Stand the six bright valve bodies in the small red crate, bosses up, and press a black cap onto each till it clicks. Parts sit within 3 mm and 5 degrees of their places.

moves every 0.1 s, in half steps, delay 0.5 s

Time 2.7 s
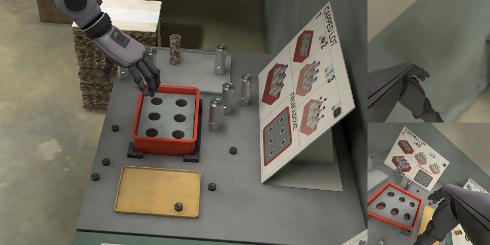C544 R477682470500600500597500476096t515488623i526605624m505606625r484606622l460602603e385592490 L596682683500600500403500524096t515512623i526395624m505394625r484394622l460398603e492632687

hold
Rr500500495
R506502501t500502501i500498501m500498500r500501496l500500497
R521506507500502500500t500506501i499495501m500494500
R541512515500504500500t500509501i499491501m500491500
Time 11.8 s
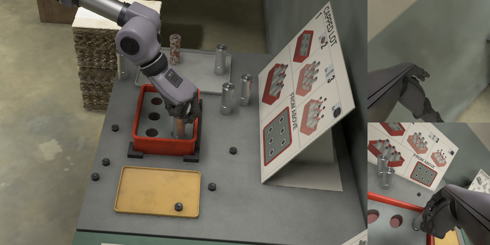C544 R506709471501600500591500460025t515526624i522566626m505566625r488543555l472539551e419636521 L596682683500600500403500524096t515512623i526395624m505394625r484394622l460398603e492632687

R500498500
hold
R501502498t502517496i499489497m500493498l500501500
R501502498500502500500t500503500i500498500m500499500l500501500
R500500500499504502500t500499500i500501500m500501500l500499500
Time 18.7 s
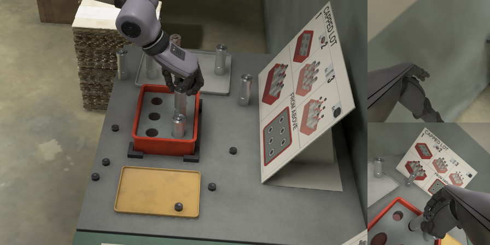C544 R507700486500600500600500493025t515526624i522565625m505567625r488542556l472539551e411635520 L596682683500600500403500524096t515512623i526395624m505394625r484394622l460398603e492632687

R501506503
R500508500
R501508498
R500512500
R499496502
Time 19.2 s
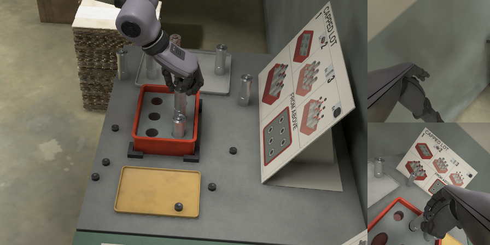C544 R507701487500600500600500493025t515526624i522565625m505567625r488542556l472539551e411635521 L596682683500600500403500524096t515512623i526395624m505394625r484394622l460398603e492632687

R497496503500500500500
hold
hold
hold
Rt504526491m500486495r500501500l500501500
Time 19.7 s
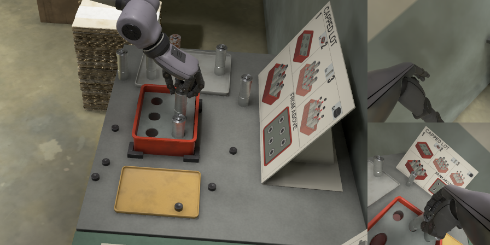C544 R507702486500600500600500493025t515527624i522565625m505567625r488542556l472539551e412635521 L596682683500600500403500524096t515512623i526395624m505394625r484394622l460398603e492631687

R501494498
R501490498
R501486498
hold
hold
hold
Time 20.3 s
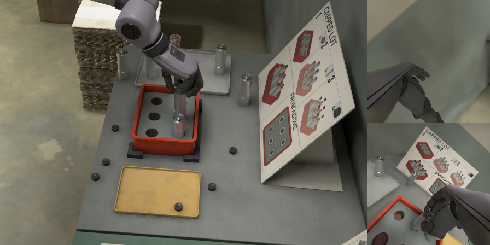C544 R507702487500600500600500493025t515527624i522565625m505567625r488543556l472540551e412635521 L596682683500600500403500524096t515512623i526395624m505394625r484394622l460398603e492632687

hold
R502498496
R502500496
R502504496
R501506498
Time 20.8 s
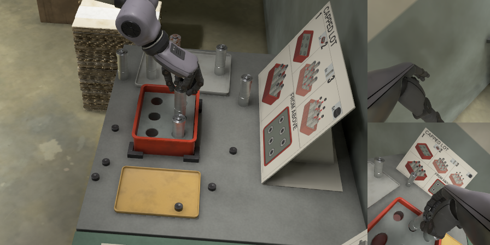C544 R507701486500600500600500493025t516526624i522565625m505567625r488543556l472540551e411635521 L596682683500600500403500524096t515512623i526395624m505394625r484394622l460398603e492632687

R501508498
R501508498
R500508500
R500508500
R500510500
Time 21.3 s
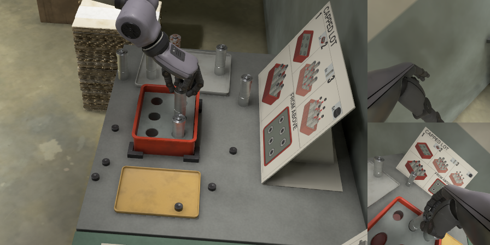C544 R507702486500600500600500493025t516526624i522565625m505567625r488543556l472540551e412635521 L596682683500600500403500524096t515512623i526395624m505394625r484394622l460398603e492632687

R501510498
R502508501
R500508500
R500508500
R501508498
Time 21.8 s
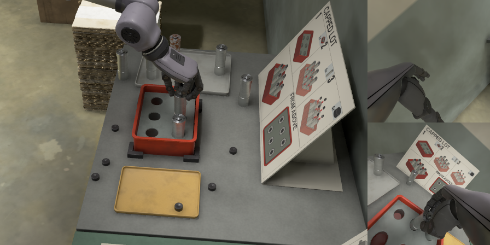C544 R507705486500600500600500493025t516526624i522565625m505567625r488543556l472540551e413636522 L596682683500600500403500524096t515512623i526395624m505394625r484394622l460398603e492632687

R501508498
R501510498
R500510500
R502508501
R500506500
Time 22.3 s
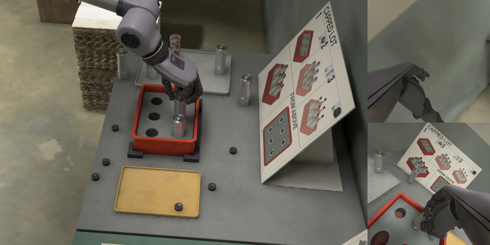C544 R507708486500600500600500493025t516526624i522565625m505567625r488543556l472540551e414636523 L596682683500600500403500524096t515512623i526395624m505394625r484394622l460398603e492632687

hold
hold
R501500498500498500500t501520494i499489497m500489496
R501500498500496500500t500507499i500496499m500496499
R501500498500496500500t500499500i500501500m500501500
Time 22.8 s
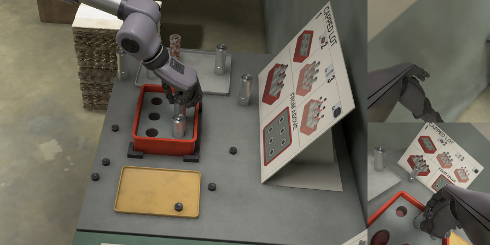C544 R507711486500600500600500493025t516526624i522565625m505567625r488543556l472540551e416637524 L596682683500600500403500524096t515512623i526395624m505394625r484394622l460398603e492632687

R500498500500496500500
R499486502i500501500m500501500
R496474505t500500499i500501500m500501500
R488464523500496500500t500498500i500503500m500503500
R480464548500490500500t500494500i501507500m500506500r500499503l500499502
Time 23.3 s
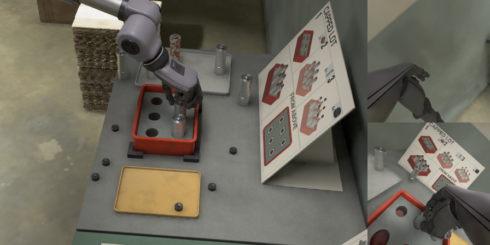C544 R507711486500600500600500495026t516525624i522566625m505567625r488543556l472540551e416637523 L596682683500600500403500524096t515512623i526395624m505394625r484394622l460398603e492632687

R468476580500482500500t499492501i501509500m500509500r500498506l500499504
R460490598500476500500t499494500m500506500r500497507l500499504
R456498607502470501500r500498506l500499505
R456500607502466501500r500499504l500499504
R456502607502464501500r500500503l500499504
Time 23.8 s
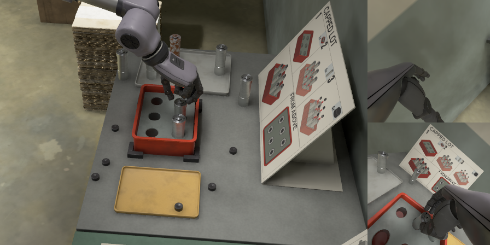C544 R505705489500600500600500498031t516523624i522569626m505570626r488543556l472540551e410636523 L596682683500600500403500524096t515512623i526395624m505394625r484394622l460398603e492632687

R456502607502466501500
R457502606502470501500
R462502595502476501500
R472504571502482501500
R480506548
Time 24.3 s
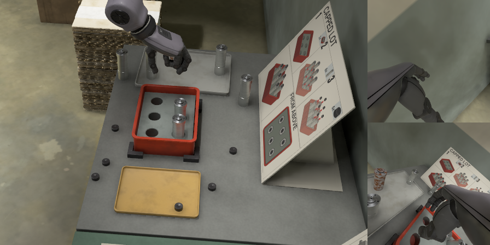C544 R497703512500600499598500519045t515517624i523577626m505577626r489540564l473538557e399637533 L596682683500600500403500524096t515512623i526395624m505394625r484394622l460398603e492632687

R491504522500496500500
hold
hold
hold
hold
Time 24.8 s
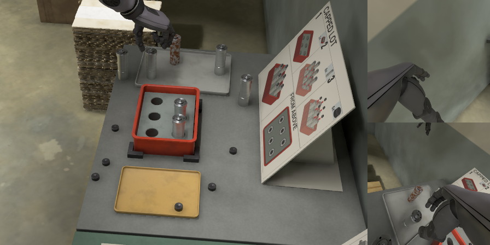C544 R487704538500600500590500543046t515516624i523577626m505577626r489540566l473538559e392639553 L596682683500600500403500524096t515512623i526395624m505394625r484394622l460398603e492632687

hold
R499500502
hold
hold
hold
R502516501
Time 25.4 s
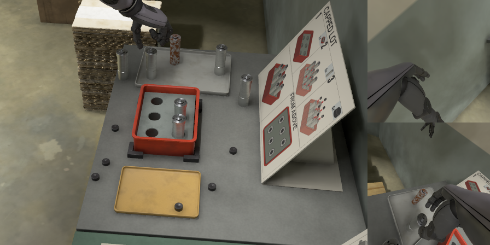C544 R486704539500600500590500544046t515516624i523577626m505577626r489540566l473538559e391639554 L596682683500600500403500524096t515512623i526395624m505394625r484394622l460398603e492632687

R502532501
R500538500
R500532500
R501520498
hold
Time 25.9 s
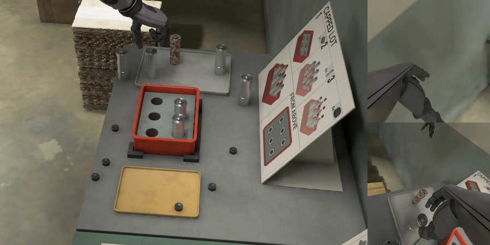C544 R486705539500600500590500544046t515516624i523577626m505577626r489540566l473538559e392639554 L596682683500600500403500524096t515512623i526395624m505394625r484394622l460398603e492632687

hold
hold
Rt500502500i500497500m500498500
Rt500505500i499494500m500494500
hold
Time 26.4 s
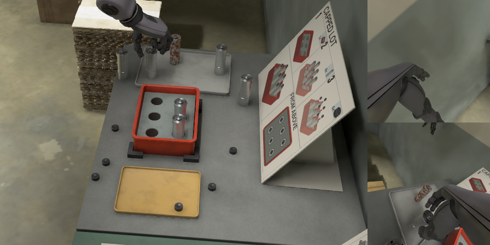C544 R486712540500600500590500544046t515516624i523577626m505577626r489540566l473538559e394640555 L596682683500600500403500524096t515512623i526395624m505394625r484394622l460398603e492632687

Rt500504500i499494500m500494500
Rt500504500i499494500m500494500
Ri499494500m500494500
Rt500504500i499494500m500494500
Rt500504500i500499499m500499499
Rt501509498i500494498m500495498r500500499l500500499
Rt502520495i499490497m500491496r500500497l500500497
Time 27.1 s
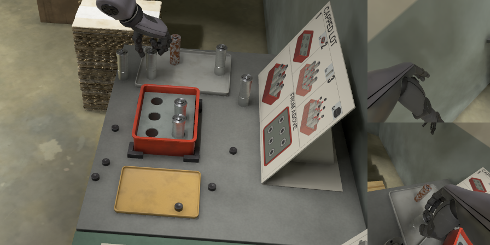C544 R486712539500600500590500544035t515521624i523571626m505571626r489540566l473538559e394640555 L596682683500600500403500524096t515512623i526395624m505394625r484394622l460398603e492632687

Rt502528491i499484495m500486494
Rm500486494r500500497
Rt502527491i499484495m500485494r500500497l500500498
R500498500l500500498
R500494500r500500497l500500498
R501478498t503528490r500501497l500501498
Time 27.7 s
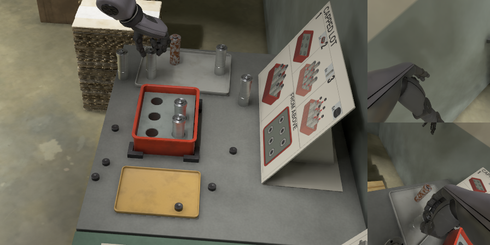C544 R486712539500600500590500544026t515525624i522566625m505566625r489540564l473538557e394640555 L596682683500600500403500524096t515512623i526395624m505394625r484394622l460398603e492632687

R501460492
R504436471500496500500t504528490r500501498l500501498
R503422447502490501500
R507428414500486500500r500501498l500501498
R507446392500482500500
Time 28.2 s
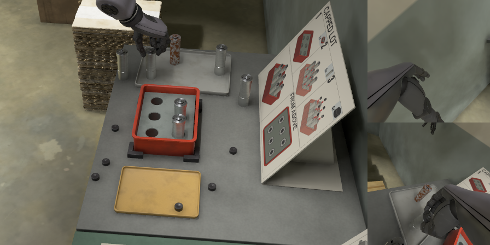C544 R486710540500600500590500544025t514525624i522565625m505565625r489540559l473538554e393640555 L596682683500600500403500524096t515512623i526395624m505394625r484394622l460398603e492632687

R510468380500480500500
R510480374500480500500
R510492376500480500500
R508496375500480500500
R508500375500480500500
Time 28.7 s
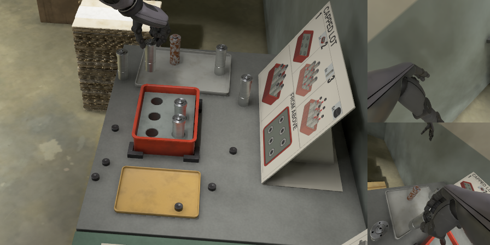C544 R486695524500600500586500552025t515525624i522565625m505565625r488542556l472540551e390633529 L596682683500600500403500524096t515512623i526395624m505394625r484394622l460398603e492632687

R508504375500482500500
R509512388500486500500
R508520410500490500500
R504528445
R501530477
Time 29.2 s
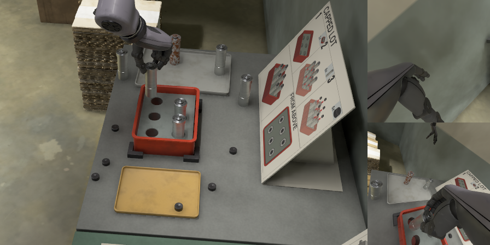C544 R488693495500600500576500565025t515525624i522565625m505565625r488542556l472540551e398621505 L596682683500600500403500524096t515512623i526395624m505394625r484394622l460398603e492632687

R500520496
R500506500
hold
hold
hold
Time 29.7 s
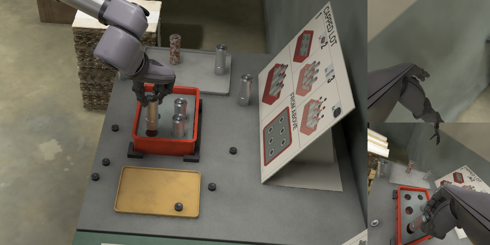C544 R489698472500600501569499572025t515525624i522565625m505565625r488542556l472540551e416620499 L596682683500600500403500524096t515512623i526395624m505394625r484394622l460398603e492632687

hold
R501500498
R502502496
R502504496
R501506498
R501508498
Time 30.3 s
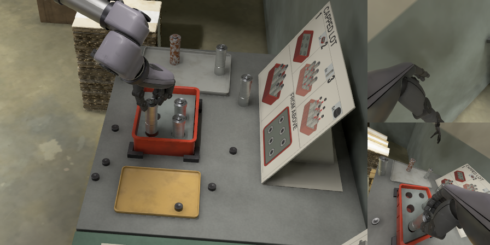C544 R489700472500600500569500572025t515525624i522565625m505565625r488542556l472540551e418621500 L596682683500600500403500524096t515512623i526395624m505394625r484394622l460398603e492632687

R501508498
R501508498
R500510500
R500510500
R500508500
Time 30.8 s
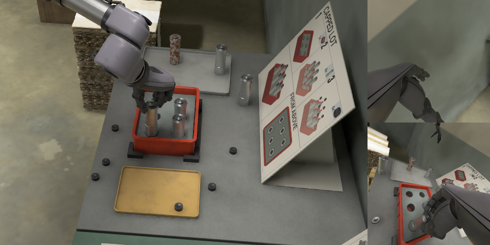C544 R489702472500600500569500572025t515525624i522565625m505565625r488542556l472540551e419622501 L596682683500600500403500524096t515512623i526395624m505394625r484394622l460398603e492632687

R501508498
R501510498
R501508498
R501508498
R501508498
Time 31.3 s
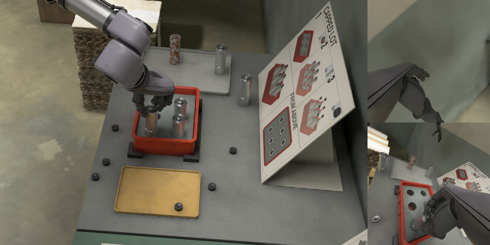C544 R489705472500600500569500572025t515525624i522565625m505565625r488542556l472540551e421623502 L596682683500600500403500524096t515512623i526395624m505394625r484394622l460398603e492632687

R500508500
R500508500
R501510498
R501510498t505528490r500501500
hold
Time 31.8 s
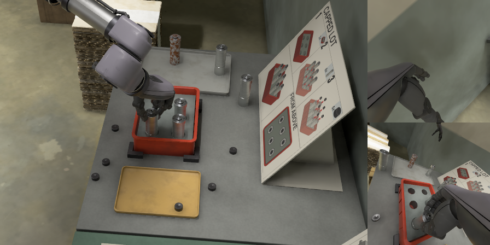C544 R489709472500600500569500572025t515525624i522565625m505565625r488542556l472540551e425624503 L596682683500600500403500524096t515512623i526395624m505394625r484394622l460398603e492632687

R500500500
hold
hold
R500502500500502500500t502519495i499490497m500491497
R500502500500504500500t500504499i500498499m500498499
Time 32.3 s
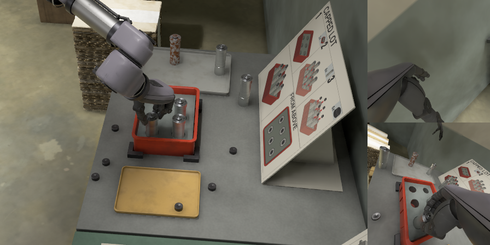C544 R489712472500600500569500572025t516525624i522565625m505565625r488543556l472540551e427624504 L596682683500600500403500524096t515512623i526395624m505394625r484394622l460398603e492632687

R500500500500504500500t500499500i500501500m500501500
R498498499500504500500
R498484499t501500500i500501500m500501500
R502466501t501500500i500501500
R517456512500502500500t500497500i500504500m500503500
R538460527500506500500t499494500i501507500m500507500r500498504l500499503
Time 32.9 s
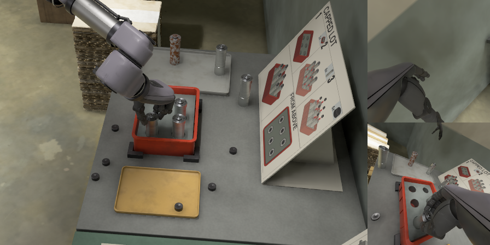C544 R489712472500600500570500571026t516525624i522565625m505565626r488543556l472540551e427625504 L596682683500600500403500524096t515512623i526395624m505394625r484394622l460398603e492631687

R570476550500514500500t499492500i501510500m500510500r500499505l500499504
R594490564500520500500t499495500i501507500r500499505l500499504
R607498574501524498500r500499505l500499505
R607498574501526498500r500499505
R608500577500528500500r500499504l500499503
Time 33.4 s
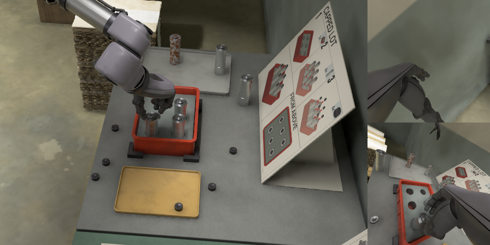C544 R491705473500600500572500569032t517522624i522569626m505568626r488543556l472540551e421624503 L596682683500600500403500524096t515512623i526395624m505394625r484394622l460398603e492632687

R612500579500530500500
R610500578498530499500l500500501
R607500574498528499500
R602500572498524499500
R591502563498518499500
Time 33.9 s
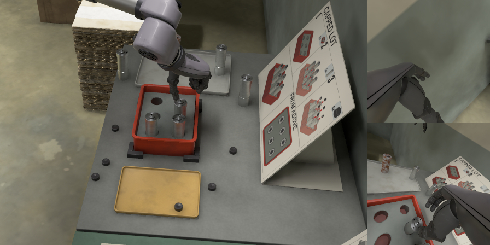C544 R516703490500600501584500554047t515516624i523577626m505577626r489541564l473538558e434633518 L596682683500600500403500524096t515512623i526395624m505394625r484394622l460398603e492632687

R565508547498512499500
R538516527
R513514510500502500500
R506506502500502500500
hold
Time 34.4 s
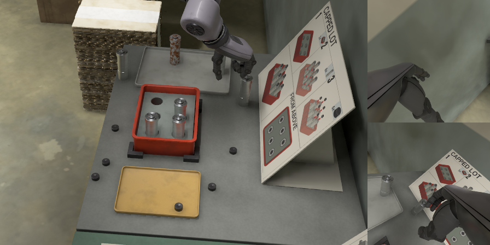C544 R541703507500600501594500534047t515516624i523577626m505577626r489540566l473538559e451636533 L596682683500600500403500524096t515512623i526395624m505394625r484394622l460398603e492632687

hold
R498516499
R500530500
R500538500
R500532500
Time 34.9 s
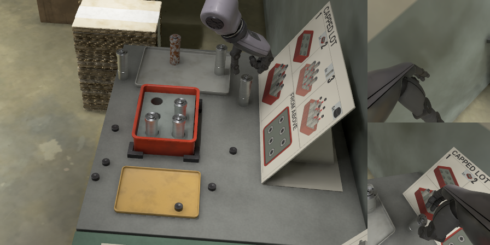C544 R551705513500600500596500527047t515516624i523577626m505578626r489540566l473538559e460634539 L596682683500600500403500524096t515512623i526395624m505394625r484394622l460398603e492632687

R500520500
hold
hold
hold
Rt500502500i500498500m500498500
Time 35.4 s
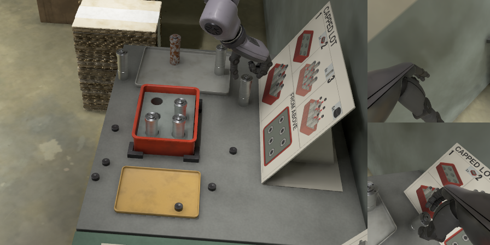C544 R551710513500600500596500528047t515516624i523577626m505578626r489540566l473538559e462633539 L596682683500600500403500524096t515512623i526395624m505394625r484394622l460398603e492632687

Rt500505500i499495500m500494500
hold
Rt500505500i499494500m500494500
Rt500504500i499494500m500494500
Rt500504500i499494500m500494500
Rt500504500i499494500m500494500
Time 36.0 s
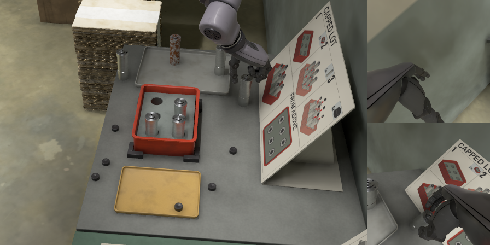C544 R551713513500600500596500528046t515516624i523577626m505577626r489540566l473538559e464632539 L596682683500600500403500524096t515512623i526395624m505394625r484394622l460398603e492632687

Rt500504500i499494500m500499500
R498500499t500504499i500497499m500497498
Rt501515496i499493497m500492496r500500498l500500498
Rt501521494i499490496m500489495r500500497
R500498500m500490496l500500497
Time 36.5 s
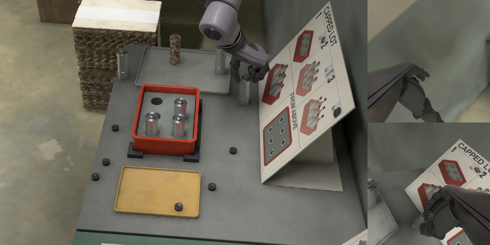C544 R551713513500600500596500528030t515523624i522568626m505568626r489540566l473538559e464632539 L596682683500600500403500524096t515512623i526395624m505394625r484394622l460398603e492632687

R500494500m500489497r500500497
R500480500t502519495r500500497l500500498
R499462497t502521494i499489497m500489496l500500498
R492436494498494499500t503524493i499488497m500487495r500500497l500500498
R476414490500490500500t503526491i499487496m500486494l500500498
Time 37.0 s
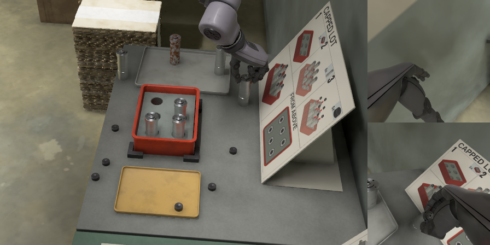C544 R551713513500600500596500528026t515525624i522565625m505566625r489540563l473538558e464632539 L596682683500600500403500524096t515512623i526395624m505394625r484394622l460398603e492632687

R449414482500484500500t503528491i499487496m500485494r500501497l500501498
R424428474500480500500l500501498
R404456470502476501500r500501498l500501498
R395476466502474501500
R389494464502474501500
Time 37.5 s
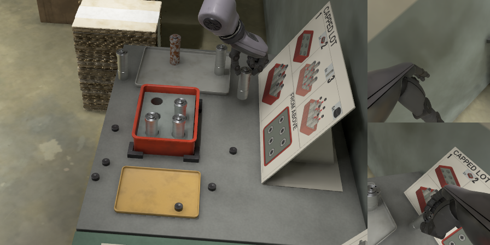C544 R548701513500600500595500531025t515525624i522565625m505566626r489541559l473538554e456635539 L596682683500600500403500524096t515512623i526395624m505394625r484394622l460398603e492632687

R390506466502474501500r500501499l500501499
R404522470502480501500
R424532474502486501500
R452538484
R481536494500496500500
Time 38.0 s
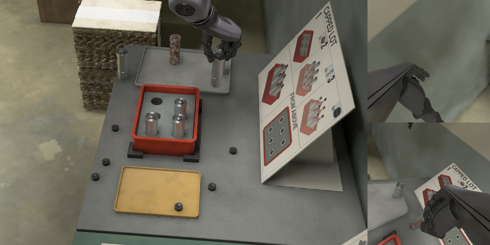C544 R527691506501600499588500547025t515526624i522565625m505566626r488542556l472539552e437638529 L596682683500600500403500524096t515512623i526395624m505394625r484394622l460398603e492631687

R498522499
R500506500
hold
hold
hold
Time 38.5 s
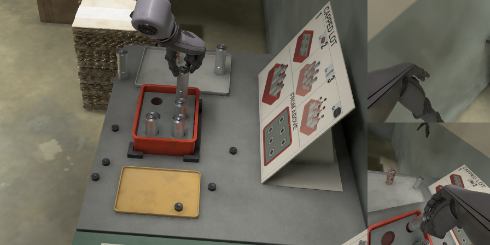C544 R508698501500600500581500559025t515526624i522565625m505566626r488543556l472540551e418634517 L596682683500600500403500524096t515512623i526395624m505394625r484394622l460398603e492631687

hold
R502498496
R502502496
R503504497
R503506499
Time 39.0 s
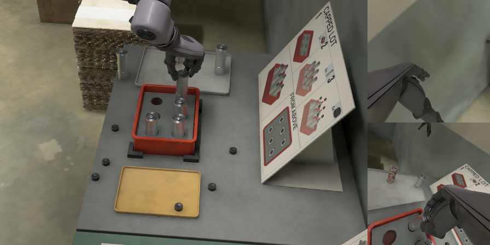C544 R507700501500600500581500559025t515526624i522565625m505566626r488543556l472540551e419634518 L596682683500600500403500524096t515512623i526395624m505394625r484394622l460398603e492632687

R501508498
R500510500
R500510500
R500510500
R501508498
